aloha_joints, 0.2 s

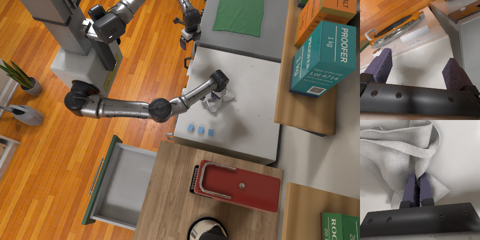R joints 86 -5 -85 45 82 -91 -10, 649 54 875, 2 -1 -100, -86 51 -2, 6. L joints 119 60 -113 118 104 -86 19, 445 298 972, 0 0 -100, 57 82 0, 94. Torso joints 370. Base. Camera 598 -535 2036, -8 32 -94, 97 24 0
[2.081, 1.048, -1.973, 2.054, 1.814, -1.500, 0.335, 1.00, 1.502, -0.085, -1.478, 0.782, 1.433, -1.586, -0.176, 0.07, 0.370, 0.000, 0.000, 0.000]

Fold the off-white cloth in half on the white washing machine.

[2.082, 1.048, -1.973, 2.054, 1.815, -1.500, 0.335, 1.00, 1.505, -0.118, -1.472, 0.685, 1.438, -1.591, -0.239, 0.07, 0.370, 0.000, 0.000, 0.000]
